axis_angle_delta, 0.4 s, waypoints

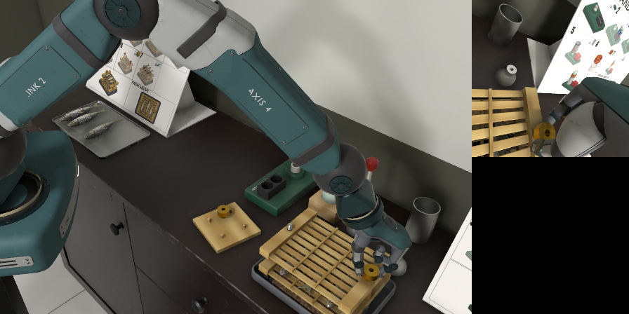R 655 -135 964, -13 -4 -99, 98 -14 -13, 12, tips 15 28 124, 15 65 125, 6 45 63. Base. Camera 343 -625 1597, 12 79 -60, 99 -15 1

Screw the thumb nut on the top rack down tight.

position: -0.1 -0.2 -0.1; rotation: 0.46 -0.14 -0.88 25.8; gripper: 0.0; thumb: 0.2 0.7 -0.2; index: 0.1 -0.9 -0.3; middle: 0.0 0.0 0.0
base: 0.0 0.0 0.0
